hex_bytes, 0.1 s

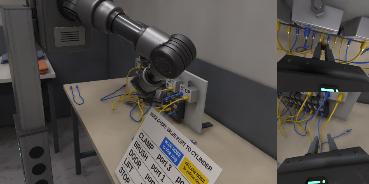R 98 493 1096, 35 71 61, 87 0 -50, 30. L 99 490 1418, 31 94 14, 41 0 -91, 14. Base. Camera 687, 1 37 93, 100 -3 0

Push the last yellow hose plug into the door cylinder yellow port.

800800800800800800BB180D7F9804816816802FFF800800800
